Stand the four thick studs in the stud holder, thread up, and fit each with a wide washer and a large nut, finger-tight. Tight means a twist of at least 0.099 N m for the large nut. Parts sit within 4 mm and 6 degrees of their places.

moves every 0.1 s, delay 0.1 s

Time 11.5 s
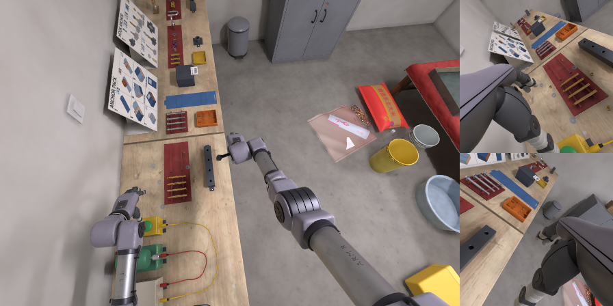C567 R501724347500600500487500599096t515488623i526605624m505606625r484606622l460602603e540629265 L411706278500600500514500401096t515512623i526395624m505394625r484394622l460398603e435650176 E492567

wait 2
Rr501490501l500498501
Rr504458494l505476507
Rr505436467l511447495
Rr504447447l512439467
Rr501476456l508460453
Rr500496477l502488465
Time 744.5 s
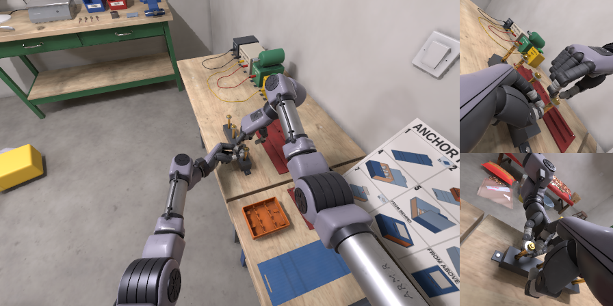C552 R518637371498600500401498483018t515526609i523573611m505543574r489540566l473538560e548595299 L510644366599517503503500400000t515456623i521445626m505445624r488459561l473461555e463613262 E484552

Ri498474486
Ri498474486
Ri498474486
Ri498474486
hold
Ri498474486
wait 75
R518504501t500499500i498477487
R514503499t500494500i498480488 L507499498t500502500i500502499m500499500r500500501l500500501
R508502497 L505499498t500513502i501492501m500490501r500501503l500501502
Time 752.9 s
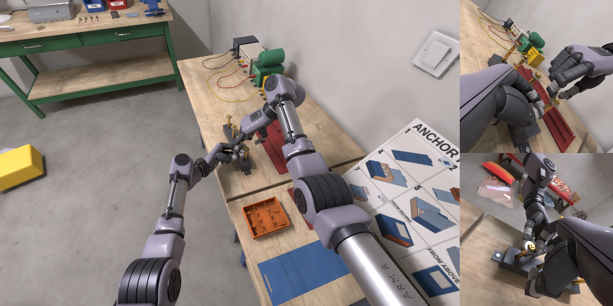C552 R518638371498600500401498484018t515525609i523572610m505543574r489540566l473538560e548596299 L510644366599517503503500400000t515456623i521445626m505445624r489459561l473461555e463613262 E484552

R504501496i498481489 L502499498t500523502i502483501m500486501r500501505l500501504
R500498495i499484490 L499499499t500524502i502478501m500480501
R498495495 L495499500i502484499
R497492494i499489492 L491498499t500508500i501492499l500500501
R498486495i499492493 L487498498i500498499
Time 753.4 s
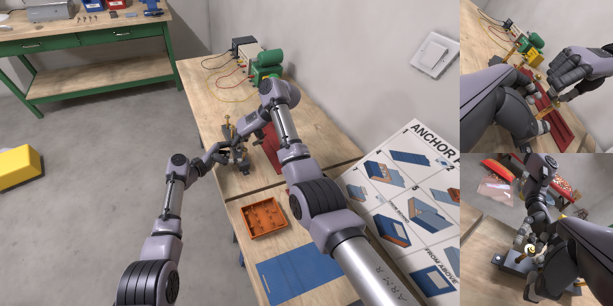C552 R515638370500600501401500485019t515520609i522564608m505543574r489540566l473538560e545599298 L507643366599516502502500400042t515481625i523424626m505425626r489460566l473462559e462615262 E484552

R500478495i500495493 L484498497
R502467493i500496493 L482495498
R501456489i500497491 L480493498
R501501498500500500500t500504500i499490488 L504502498
Rt500506500
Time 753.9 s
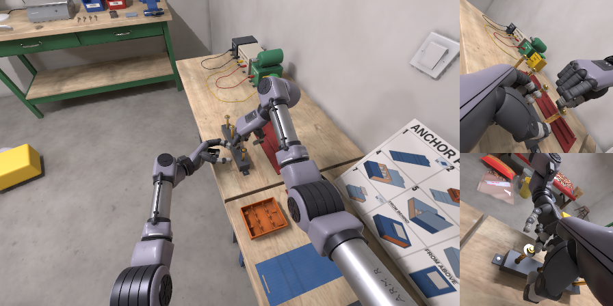C552 R515637369503600502401503486021t515520609i523568611m505543574r489540566l473538560e544600297 L497641365599516502502500400045t515483625i523423625m505423626r489460566l473462559e458618260 E484552

hold
Ri499492494
hold
Rt500497500i500496495
R502495499t500493500i500500496 L500500499
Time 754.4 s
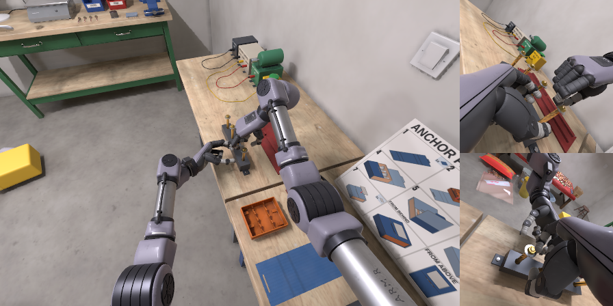C552 R515638369503600502401503486014t515526609i523566608m505543574r489540566l473538560e544601297 L501642365599516502502500400045t515483625i523423625m505423626r489460566l473462559e459617260 E484552

R500494500i500501496 L497500499
R498490500i500501497 L493500500
R497486501i500500497 L490499500
R496481501i500501497 L488498500
R498483501i500501499 L487498500
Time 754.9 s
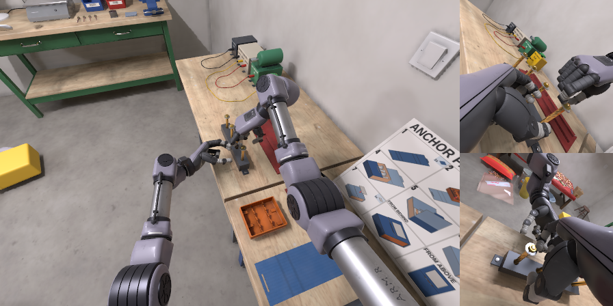C552 R514634370503600501401503486022t515519609i523569606m505543574r489540566l473538560e544598298 L497642365599516502502500400045t515483625i523423625m505423626r489460566l473462559e457617260 E484552

R500490500i500502501 L490499500
R501492500 L494499500
R501495500i500502502 L497499501
Ri500502502
Ri500502502 L499500500
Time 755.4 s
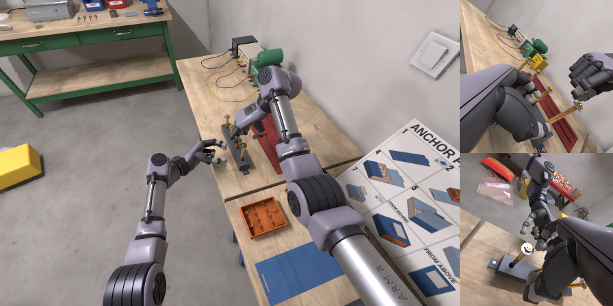C552 R514629370502600501401503485024t515519609i523572607m505543574r489540566l473538560e544596299 L494641365599516502502500400045t515483625i523423625m505423626r489460566l473462559e454617261 E484552

Ri500501502
hold
hold
R499500500
R498500500 L501500501
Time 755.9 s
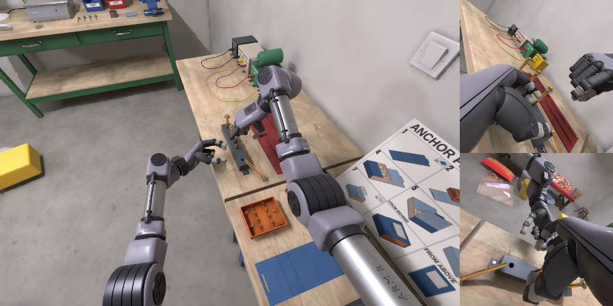C552 R514630370502600501401503485025t515519609i523573610m505543574r489540566l473538560e544596299 L493641365599516502502500400045t515483625i523423625m505423626r489460566l473462559e454617260 E484552

hold
hold
hold
L500499500
R500496500e500494501 L500495500e501498499
R500488501e500486501 L500488500e501490499
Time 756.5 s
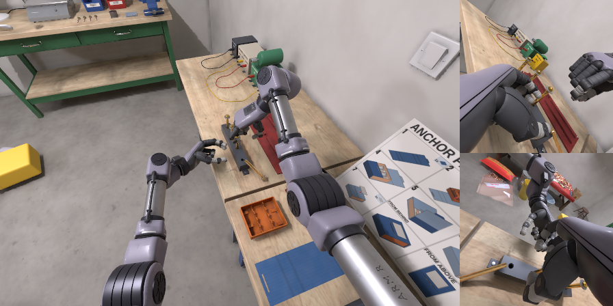C552 R514630370502600501401503485025t515519609i523573610m505543574r489540566l473538560e543596299 L494641365599516502502500400045t515483625i523423625m505423626r489460566l473462559e454616261 E484552

R500479501e500480501 L500480500e501484499
R500475500e500478500 L500475500e502482498
R500475500e500477500 L500475500e502481498
R500478500e500478500 L500478500e501480499
R500484500e500481500 L500484500e499479501
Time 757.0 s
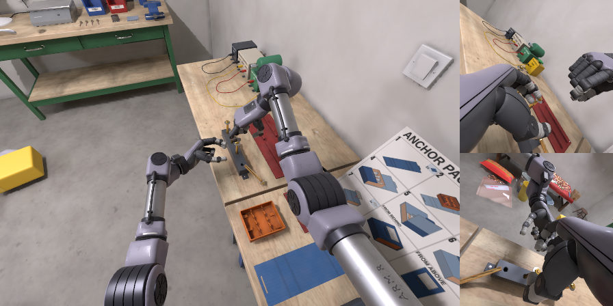C552 R512632370502600501401503485025t515519609i523573610m505543574r489540566l473538560e542600299 L492644365599516503503500400045t515483625i523423625m505423626r489460566l473462559e454622260 E484552

R500492500e500488499 L500492500e498483502
hold
hold
hold
hold
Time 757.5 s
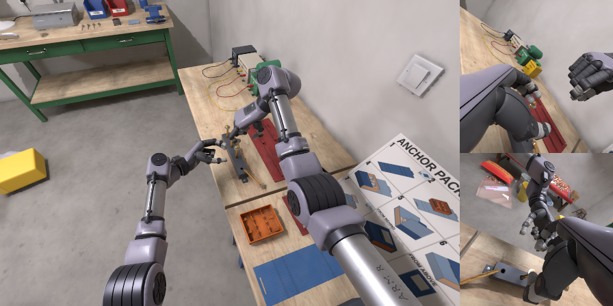C552 R518636369502600501401503484025t515519609i523573610m505543574r489540566l473538560e549602298 L498647364599516503503500400045t515483625i523423625m505423626r489460566l473462559e460623259 E484552

hold
Rt500499502i500503504m500500503
Rt500492511i501512513m500504521
Rt500480515i502524515m500519540
Rt500472511i502527509m500549545
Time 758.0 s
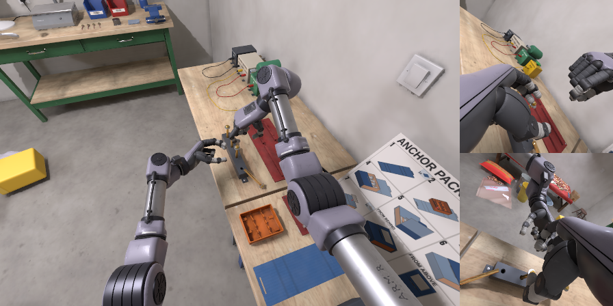C552 R518635369502600501401503484028t515517612i524578615m505543580r489540566l473538560e549602298 L498647364599516503503500400045t515483625i523423625m505423626r489460566l473462559e460623259 E484552

Ri501517502m500558530
Rm500542512
Rt500495499i500503500m500522501
hold
hold
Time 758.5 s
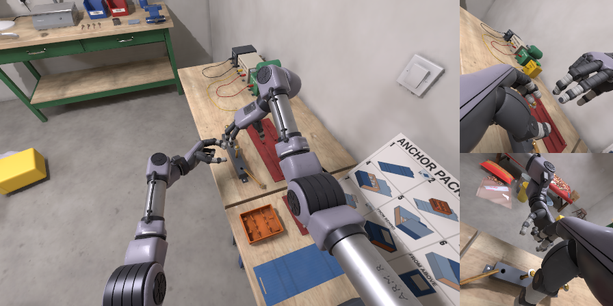C552 R518635369502600501401503484096t515489623i526604625m505603626r489540566l473538560e549602298 L498647364599516503503500400045t515483625i523423625m505423626r489460566l473462559e460623259 E484552

R503503497502497501500t500506502i500499501m500499500 L499500501500499500500t500497500i500501500m500502500
R507507493504494502500t500510502i500497501m500494500 L498500502500498500500t500495500i500505500m500504500
R510512488506492504500t500512501i499493501m500491500 L498501503500498500500t501490499m500505499l500500499
R512514485508489505500t500512500i499491500m500489500 L497501504500497500500t500498500i500501500m500501500l500500501
R514516484509488505500t500509500i499489500m500489500 L496500505500496500500t500498500i500501500m500502500l500500501
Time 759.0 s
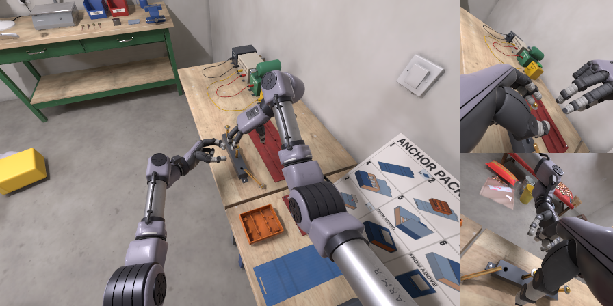C552 R520638367499600507403501477089t515497625i525601626m505601625r489540566l473538560e551610296 L498647365599516505506500400037t515479625i523427625m505427625r489460566l473462559e460623259 E484552

R515517483508488505500t500509500i499491500m500489500 L496500505500496500500t499503500m500500501l500500501
R514518483508487505500t500510500i499490500m500489500 L497499505500497500500m500501500
R513517485509487504500t500511500i499490500m500489500 L496499505500497500500
R513517485509488504500t500510500i499490500m500489500 L496499505500496500500
R513518484508488505500t500510500i499490500m500489500 L496500505500496500500
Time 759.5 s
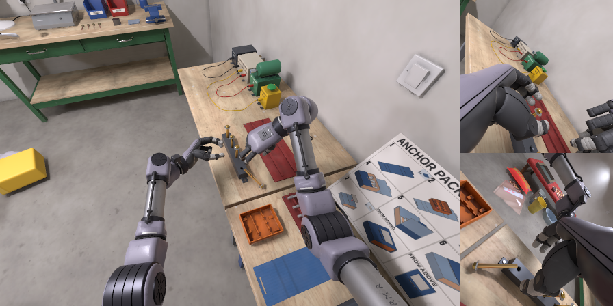C552 R528647359486596523411498454057t515512625i524585626m505584625r489540566l473538560e561627287 L495647368598516512512500401036t515479624i523428625m505428625r489460566l473463560e460623259 E484552

R514518484508488505500t500509500i499490500m500489500 L497501505500496500500
R513518485508488505500t500502500i499495500m500495500 L497501505500497500500
R512519486508487505500t500503500i499494500m500496500 L496500505500497500500
R511522487509487505500t500503499i500497499m500498499l500500499 L495500506500496500500
R507524491509488505500t501514497i499492498m500493498r500500498l500500498 L496500505500496500500
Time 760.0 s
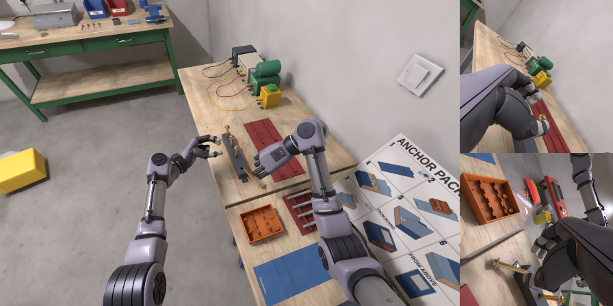C552 R534657350471590533425500434036t515521625i523573626m505571625r489540566l473538560e573637278 L493647371597516518518500402036t515479624i523428625m505428625r489460566l473463560e460623259 E484552

R504525494508488505500t500501500i500498500m500499500r500500501l500499500 L497499504500497500500
R500519499506491504500t500507498i500496499m500497499r500500499l500500499 L498499504500497500500
R498511502504495502500t499494501i500502501m500503501r500500501l500500501 L498499503
R498505502503497501500
Rr500500501
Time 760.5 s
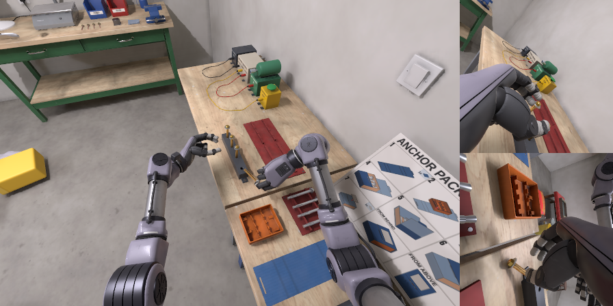C552 R535667348458582538438504422022t515530623i522567625m505567624r489540565l473538559e577641274 L491647373596516524524500403036t515479624i523428625m505428625r489460566l473463560e461623259 E484552

Ri500501500
hold
R500501500t500502500i500498500m500499500
R498504502499500499500t501503500i500499500
R496507504t501514497i499494498m500494498r500500498l500500499
R493510506499501499500t500502500i500499500m500498500r500501500l500499500
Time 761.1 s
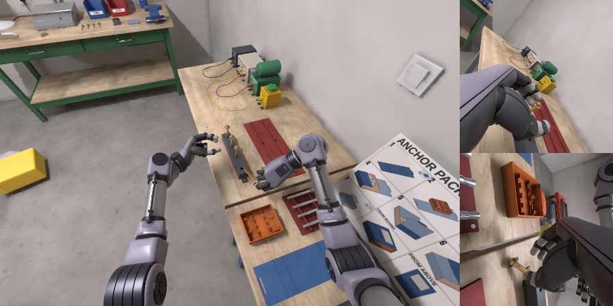C552 R535668349458582538438505421028t515526624i522568625m505569625r489540566l473538559e576641274 L491647373596516524524500403036t515479624i523428625m505428625r489460566l473463560e461623259 E484552

R493512506499501498500t501507498i500496499m500496499r500500499l500500499
R495511505t500494501i500502501m500501501r500500501l500500501
R496511505499500499500t500496501
R497509504i500502501
R496505503
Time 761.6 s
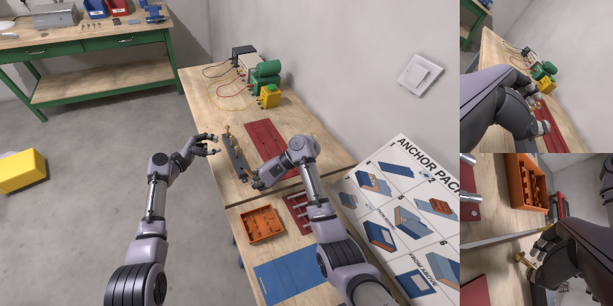C552 R532675352460584537438504422021t515529623i522566625m505566625r489540566l473537560e571639276 L491647373596516524524500403036t515479624i523428625m505428625r489460566l473463560e461623259 E484552

R498503501
hold
R500501500
hold
Rt500502500i500498500m500499500
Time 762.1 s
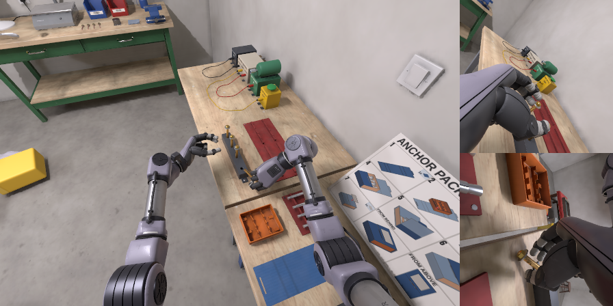C552 R531676352460584537438504422024t515527624i522567625m505566625r489540566l473538560e569639277 L491647373596516524524500403036t515479624i523428625m505428625r489460566l473463560e461623259 E484552

Rt500505500i499494500m500496500
hold
Rt500504500i499494500m500496500
Rt500504500i499494499m500496500
Ri499494499m500496500
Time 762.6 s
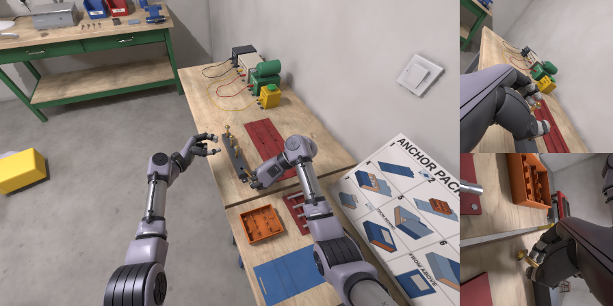C552 R531676352460584537438505422013t515533624i522560626m505562625r489540566l473538560e569639277 L491647373596516524524500403036t515479624i523428625m505428625r489460566l473463560e461623259 E484552

Rt500504500i499495500m500496500
Rt500499500i500501500m500495500
hold
Rm500498500
Rt500507498i500496499l500500499
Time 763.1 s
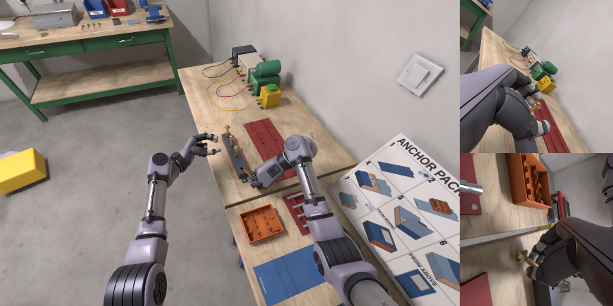C552 R531676352460584537438504422009t515533624i521558625m505556625r489540566l473538560e569639277 L491647373596516524524500403036t515479624i523428625m505428625r489460566l473463560e461623259 E484552

Rt501512497i499493499m500497498r500500497l500500497
Rt501515496i499491498m500495497
Rt501513497m500494497r500500497
Rm500494497r500500497l500500498
Rt502512496l500500498
